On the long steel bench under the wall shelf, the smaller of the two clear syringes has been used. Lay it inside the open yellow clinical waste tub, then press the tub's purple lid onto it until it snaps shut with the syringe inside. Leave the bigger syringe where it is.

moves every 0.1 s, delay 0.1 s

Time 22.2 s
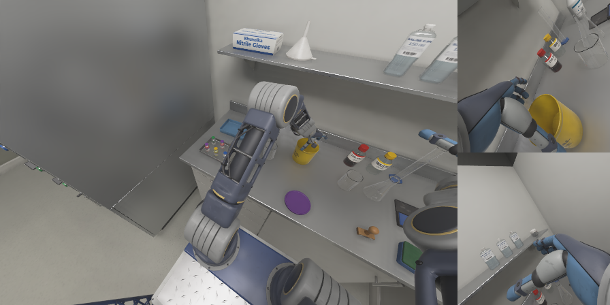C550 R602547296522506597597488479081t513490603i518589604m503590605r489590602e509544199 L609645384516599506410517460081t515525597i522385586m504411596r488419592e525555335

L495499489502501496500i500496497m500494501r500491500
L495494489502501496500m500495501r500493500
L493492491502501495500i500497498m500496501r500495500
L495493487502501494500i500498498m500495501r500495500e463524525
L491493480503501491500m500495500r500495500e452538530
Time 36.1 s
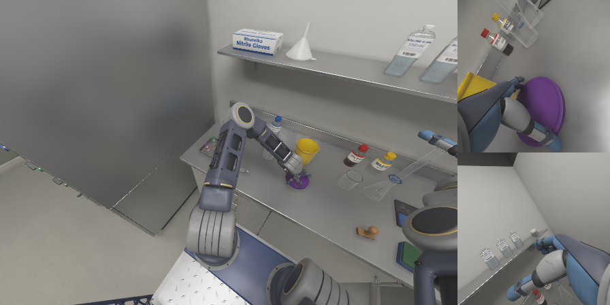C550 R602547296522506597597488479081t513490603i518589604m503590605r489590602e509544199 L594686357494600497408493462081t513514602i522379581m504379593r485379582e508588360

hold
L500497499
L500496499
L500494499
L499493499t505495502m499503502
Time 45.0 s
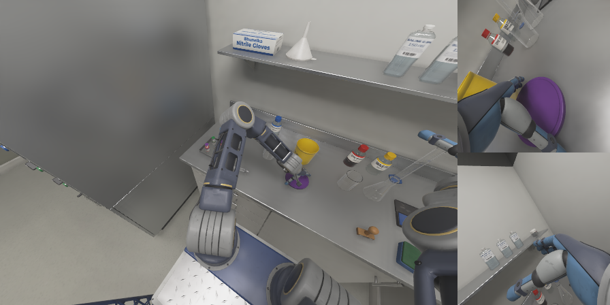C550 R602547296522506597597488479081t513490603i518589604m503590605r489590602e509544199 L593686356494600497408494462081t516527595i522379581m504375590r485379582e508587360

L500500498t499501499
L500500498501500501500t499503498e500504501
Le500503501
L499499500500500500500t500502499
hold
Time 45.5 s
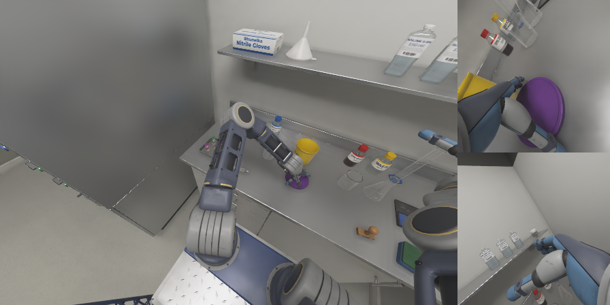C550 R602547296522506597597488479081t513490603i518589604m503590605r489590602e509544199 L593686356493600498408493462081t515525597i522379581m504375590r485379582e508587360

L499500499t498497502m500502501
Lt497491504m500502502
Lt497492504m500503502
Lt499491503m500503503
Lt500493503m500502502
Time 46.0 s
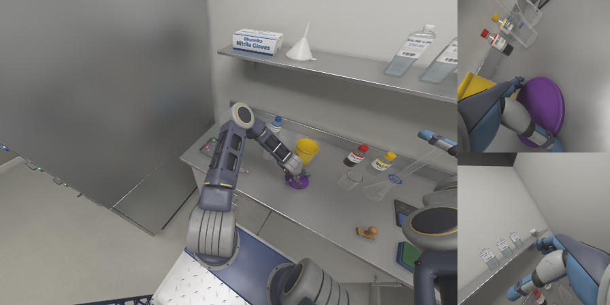C550 R602547296522506597597488479081t513490603i518589604m503590605r489590602e509544199 L593687356494600498408493462081t512516601i522379581m504378592r485379582e508588361

Lt502493503m500503502
L500499499t502491503m500502502
Lt502490503m500503502
Lt502492503m500504503
Lt499493502m500504503
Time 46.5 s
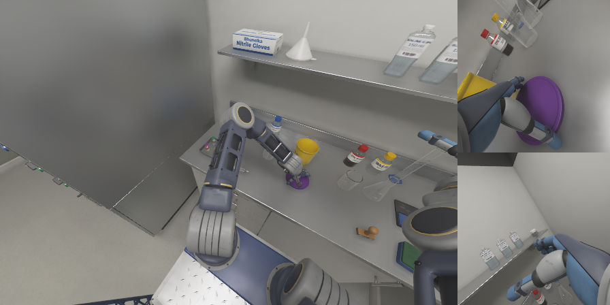C550 R602547296522506597597488479081t513490603i518589604m503590605r489590602e509544199 L593686356493600498408493462081t514512602i522379581m503377592r485379582e508588361

Lt499494502
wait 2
L499499500
L499499500500500499500
L499498500
L500496499
L500494499
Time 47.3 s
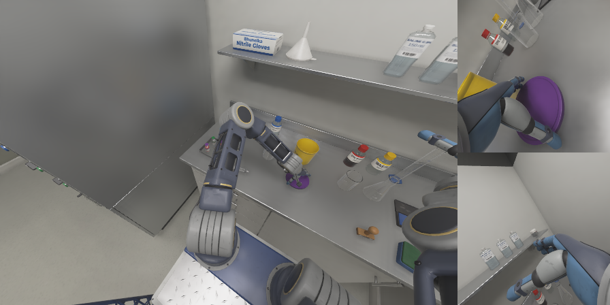C550 R602547296522506597597488479081t513490603i518589604m503590605r489590602e509544199 L593686357494600498408494462081t514511603i522379581m503377592r485379582e508587361

L500492499
L499491499
L499491499
L499493499t505495502
L500495499m501504503
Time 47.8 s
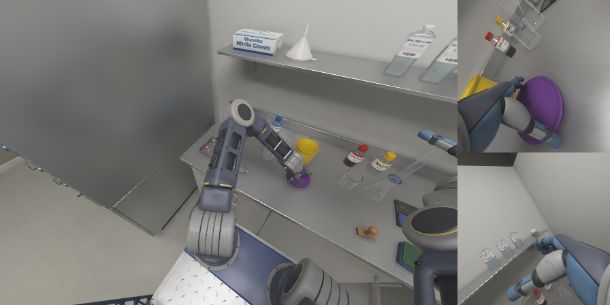C550 R602547296522506597597488479081t513490603i518589604m503590605r489590602e509544199 L593682356494600498408494462081t514511603i522379581m503377592r485379582e508584359

Lt505496501
Lt502496501
L499498499t499495501m501504503
hold
hold
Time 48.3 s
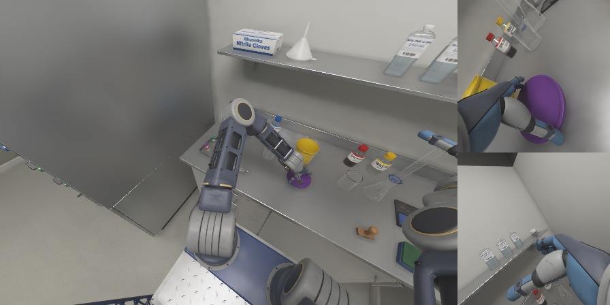C550 R602547296522506597597488479081t513490603i518589604m503590605r489590602e509544199 L593681356494600498408494462081t519509603i522379581m504380593r485379582e508583359

Lm499501501
hold
hold
hold
R502504505498500501500 L498495500498496500500
R506509513494499503500 L497489501495492499500
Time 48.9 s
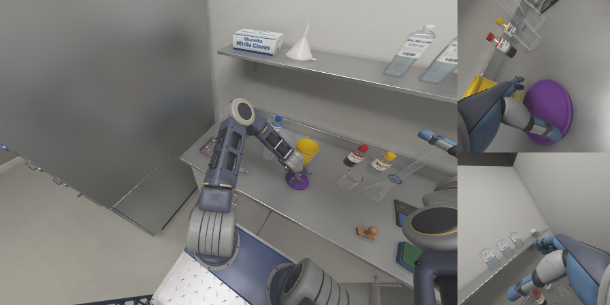C550 R602547296522507597597488479081t513490603i518589604m503590605r489590602e509544199 L593681356494600497408494462081t518506604i522379581m503382595r485379582e508583359

R511516523491498506500 L495483501492488499500
R514522529489498507500 L493479501489484499500e488486496
R515527531487498508500 L493478502487482499500e486488497
R515529531487497509500 L492481503487481498500
R515530530488497509500 L493484502487481498500
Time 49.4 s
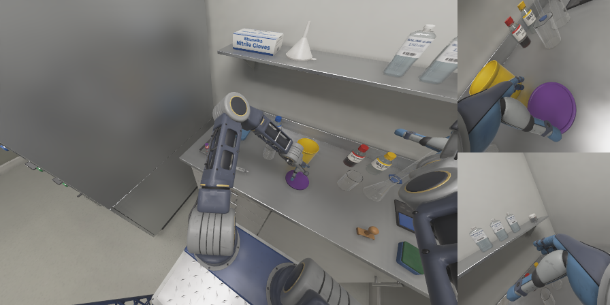C550 R609559310516528595599496484081t513490603i518589604m503590605r489590602e518534212 L590672357500598478421486440081t518506604i522379581m503382595r485379582e503577357

R514532528488497509500 L493488501487481499500
R514534526489497510500 L494489502488481499500
R513536524489497511500 L494491502488482499500
R512538523490497511500 L494492502487482498500
R511539522490497511500 L495493502487481498500e488504503
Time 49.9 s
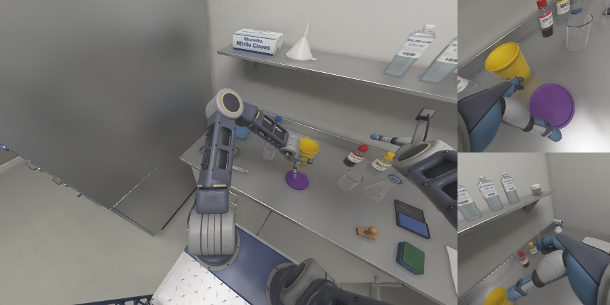C550 R617581326502551586598514489081t513490603i518589604m503590605r489590602e538524234 L587666358516589456448470420081t518506604i522379581m503382595r485379582e496573356

R509540520491497512500 L495495502487481499500
R509540518491497512500 L495496503487481499500
R507542518491497512500 L495496502488482498500
R506543516492497513500 L495497503488482498500
R504543515493497514500 L495498503487482499500
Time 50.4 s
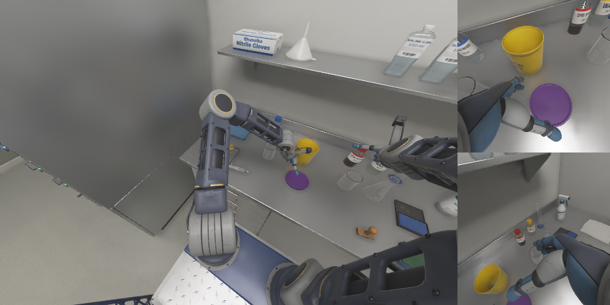C549 R617599337484563576593535490081t513490603i518589604m503590605r489590602e553519251 L582659360535576445476451416081t518506604i522379581m503382595r485379582e487570358

R504543513493498514500 L496499503487481499500
R502544513493497515500 L496499504488481499500
R500545512494497515500 L496499504488482499500
R498545510495498515500 L496500504487482498500
R496544509495498516500e542523519 L496501505487481498500
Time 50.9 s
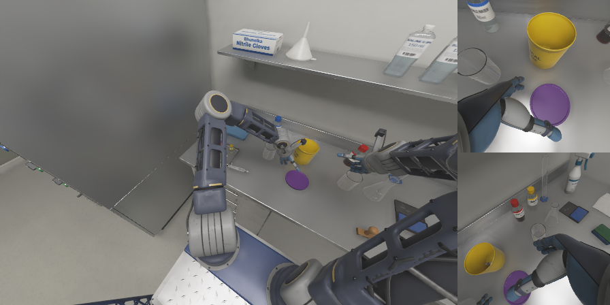C549 R617624344463564567581558489081t513490603i518589604m503590605r489590602e575527264 L581658362556561445502432427081t518506604i522379581m503382595r485379582e483572359

R495543508496498517500 L495501505488481499500
R495542507497498517500 L496501505488481499500
R492540506497498517500 L496501506487482498500
R492538506497499517500 L496501506487482498500
R491535506498499516500 L495501506488481499500
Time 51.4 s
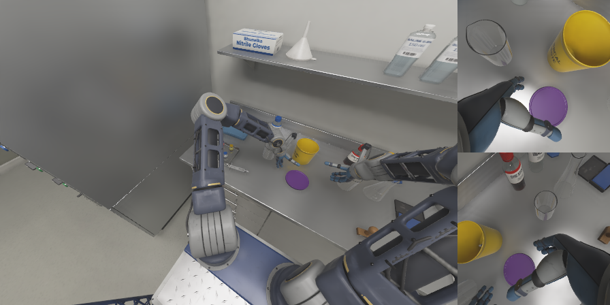C550 R617651348442553562559580487081t513490603i518589604m503590605r489590602e600547272 L583663366576547455522417450081t518506604i522379581m503382595r485379582e483579359

R491532504499499515500 L495501506488482499500
R492525502500500513500 L496501505490485498500
R494517502500500510500 L497501504492488499500
R496511501500500506500 L498500503494492500500
R496508500500500504500 L498500502496495500500
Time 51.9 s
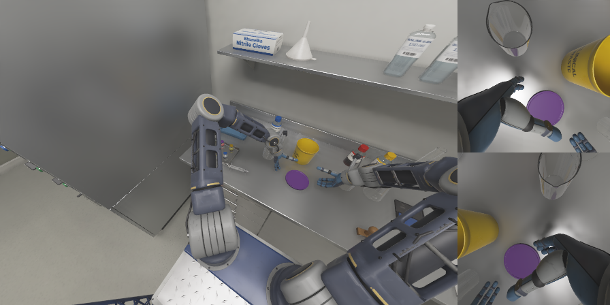C550 R613662350431540560541590487081t513490603i518589604m503590605r489590602e611558274 L582664369586540468531410471081t518506604i522379581m503382595r485379582e481579359

hold
hold
hold
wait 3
R499498499
hold
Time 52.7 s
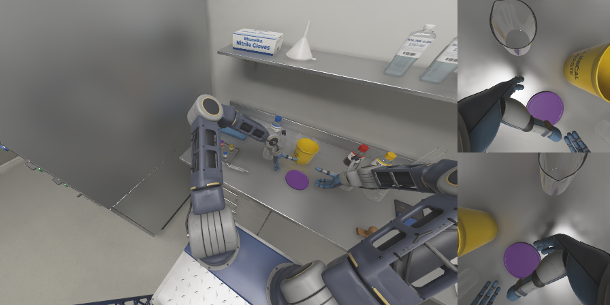C550 R612664350430539561539591487081t513490603i518589604m503590605r489590602e612560275 L581664369587539470532409474081t518506604i522379581m503382595r485379582e481580359

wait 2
Li500501502
R500499499 Lt499501500i499508509m500504503r501501502
Lt497503499i497517515m500513507r502509509
Lt496504499i496523518m500523509r503520516
Lt496504499i497522514m500523507r503525516
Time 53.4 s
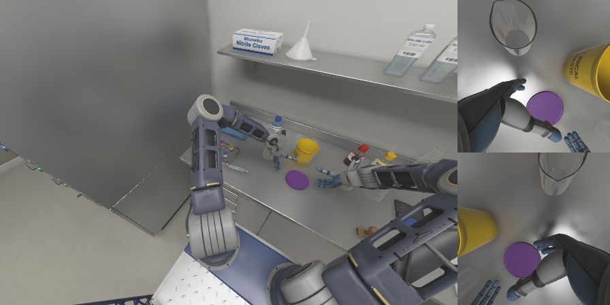C550 R612664350430539561539591487081t513490603i518589604m503590605r489590602e612560275 L581664369587539470532409474081t516507604i520391593m503390600r486384588e481580359

Li498516509m500516504r503521511
Lm500507501r502513505
Lt499501500
hold
R498502500 L501502499
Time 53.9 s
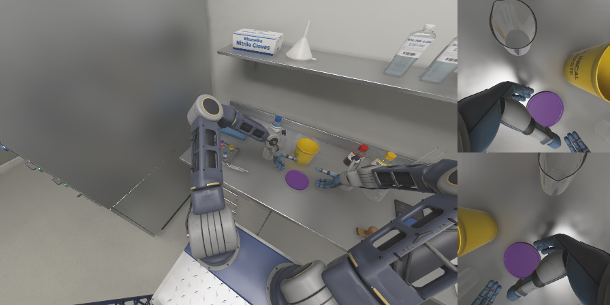C550 R612664350430539561539591487081t513490603i518589604m503590605r489590602e612560275 L581664369587539470532409474081t513510603i518410604m503410605r490409602e481580359

R496508501 L503508498500499499500
R495513502 L504512496
R495514502 L505513496
R496513502 L504512497
R496510502 L504510497
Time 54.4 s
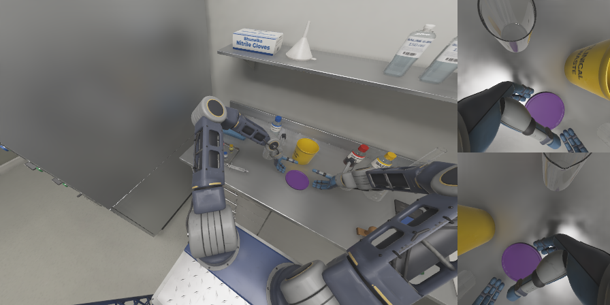C550 R610670351430539561539591487081t513490603i518589604m503590605r489590602e614564277 L584670368587538470531409474081t513511603i518411604m503410605r490409602e484583360

R497507502 L502507497
R498504501 L501504498
R498502500 L500502498
L500500499
hold
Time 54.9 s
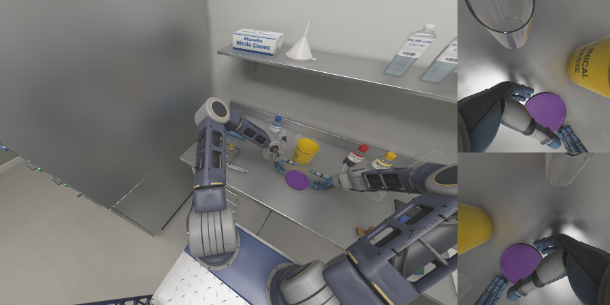C550 R609673352430539561539591487081t513490603i518589604m503590605r489590602e615566278 L585673368588538471531409474081t513511603i518411604m503410605r490409602e486583361

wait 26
R499501499 L500501499
R498502500 L501502498
R497502501 L502501497
R497500501 L503500497
R497499500
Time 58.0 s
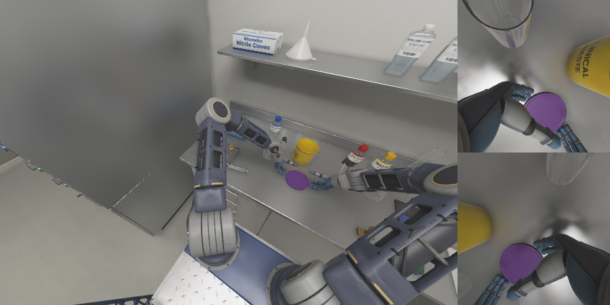C550 R609674352430539560539591487081t513490603i518589604m503590605r489590602e615567279 L585674367588538471531409474081t513511603i518411604m503410605r490409602e488584361

R497499500 L502499498
R497499501 L502499498
R497499501 L502499497
hold
Rm500498501 Lr500501501
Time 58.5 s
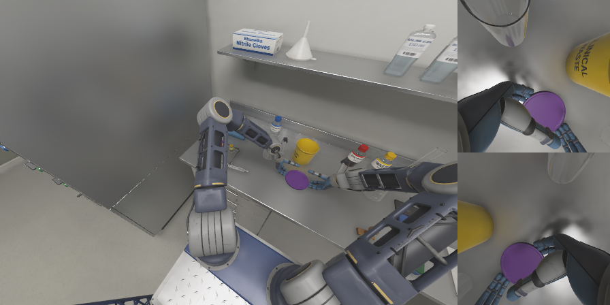C550 R608674353431539561540591486081t513490603i518589604m503591605r489590602e615567279 L586674367587539471532409474081t513511603i518411604m504409605r490409602e489583361

Lm500502501
Rm500497501 Lr500502501
hold
Lm499502501r499502500
Rm500497501
Rm500496501 Lm499502501
Rm499496501 Lm499503501
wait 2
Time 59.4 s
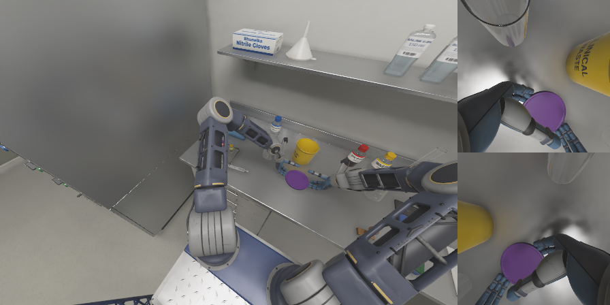C550 R608674353431540561540591486081t513490603i518589604m503591605r489590602e615566279 L586674367587539471532409474081t513511603i518411604m503410605r489410602e489583361

Rm499495501
hold
Lm500503500
Lr501502501
Rm500494501 Lm500504500
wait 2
R496499501 L503499498
Rm500494502 L503498497m500503501r500501500
R495498501 L503497497
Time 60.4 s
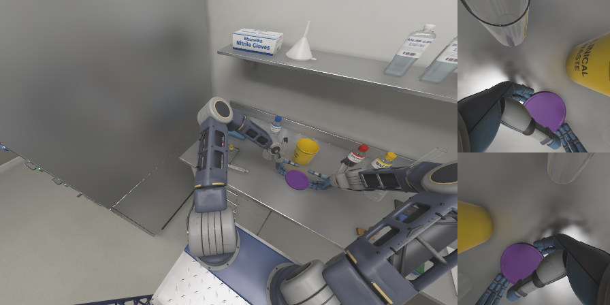C550 R608674353431540561540591486081t513490603i518589604m503591605r489590602e615566279 L586674367587539471532409474081t513511603i518411604m503410605r490410602e489583361

R495495501 L503495497
R496493501 L502492497m500505501
R496491501m499491502 L502490497
R496491501 L502490497
R496492501m499491501 L502491497m499506502r499502501
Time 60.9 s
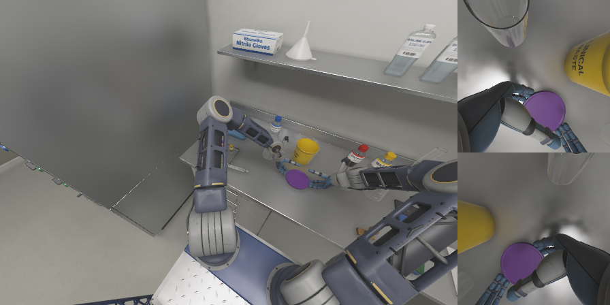C550 R608671353431540561540590486081t513490603i518589604m504591605r489590602e613564279 L586671367587540471532409474081t513511603i518411604m504409605r490409602e488581360

R496493501 L503493497
R495495501m499491501 L503495498r499503501
Lm500507501
hold
Lm500508501r500503501
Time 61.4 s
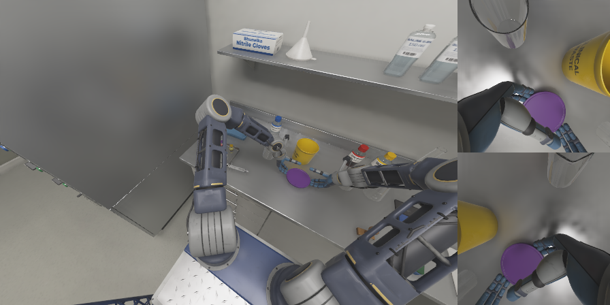C550 R608669353431540561540590486081t513490603i518589604m503590605r489590602e612563279 L586669367587540471533409474081t513511603i518411604m503409605r489409602e488580360

hold
R496496501m500491502 L503496497
R496490502 L503489498
R496481503 L503480499
R496470503 L504470500
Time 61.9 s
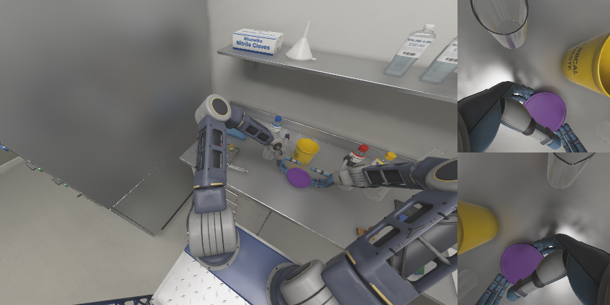C550 R608667353431540561540590486081t513490603i518589604m503590605r489590602e611561278 L586667367587540471533409474081t513511603i518411604m504410605r489410602e487580359

R497463504 L504463500m499507502
R497461504 L504460500
R497461506 L505460502e494487493
R499462511 L507462506
R502466517 L510466512m500508501
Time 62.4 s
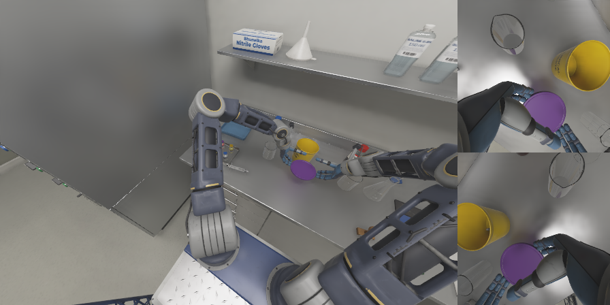C550 R609647355431540561541590486081t513490603i518589604m503590605r489590602e601549275 L587647369587540471533409474081t513511603i518411604m503410605r489410602e482571355

R506474525m500490501e498503508 L513473520r501502501
R509483531 L517481527
R511490535 L518488530
R511494536501500502500 L519494531r500501500
R511497536 L519498532
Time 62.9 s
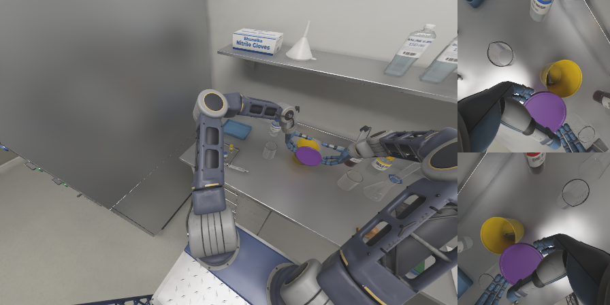C550 R616637370431540560540590486081t513490603i518589604m504589605r489590602e601555284 L593637384587540471533409474081t513511603i518411604m504411605r490411603e488577358

R511500537 L519500532
R511501537m499492502 L519500532
R509502534m499493502 L518501529m499507501
R506502526 L514502521
R502502518 L510502513r499500500
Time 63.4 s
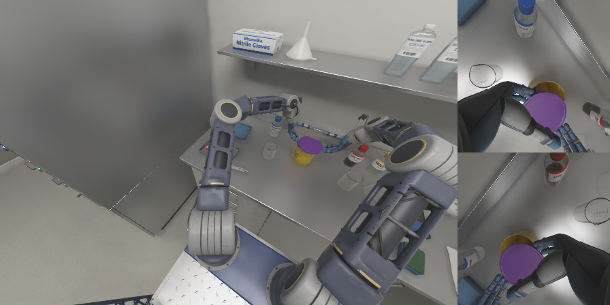C550 R623638386431540560540590486081t513490603i518589604m504590605r489590602e603567294 L601638400587540471533409474081t513511603i518411604m504411605r490411602e499587361

R500502512 L508502507
R498502508 L506501503
Rm499491501
L503500497
hold
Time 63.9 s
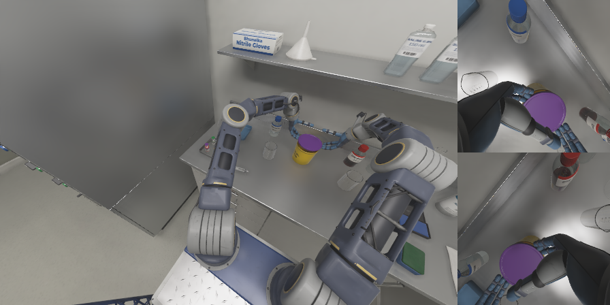C550 R626639391431540561540590486081t513489603i518589604m503590605r489590602e604573299 L603639405587540471533409474081t513511603i518411604m503410605r489410602e504591362

hold
hold
R495499502 L503500497
R495501502 L503502497
R495503502m500493501 L503504497
R495504501 L503504496
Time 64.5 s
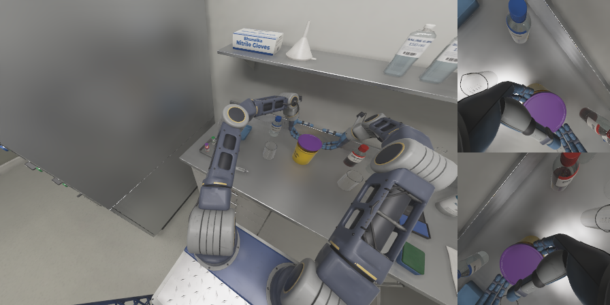C550 R626640391431540561540590486081t513489603i518589604m503589605r489590602e604573299 L603640406587540471533409474081t513511603i518411604m503410605r489410602e504591362

R495504502 L503505496
R495505502 L503505497
R494505502 L503505497r501500500
R494505501 L503504496m500507501
R495504501 L503504496
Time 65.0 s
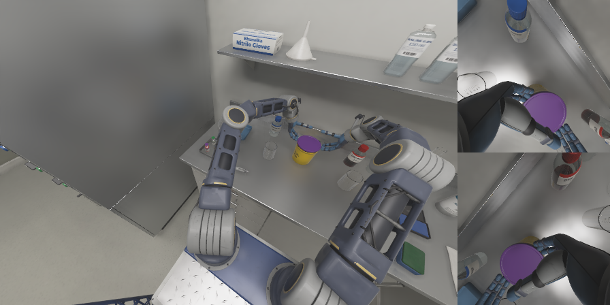C550 R626643391431540561540590486081t513489603i518589604m503590605r489590602e604575299 L603643406587540471533409474081t513511603i518411604m503410605r490410602e504593362

R495504501m499492502 L503504496
R495503501 L503504496
R495503501 L502503497
R495503501 L502503497r499501500
R495503502m500492502 L503503496m499507501
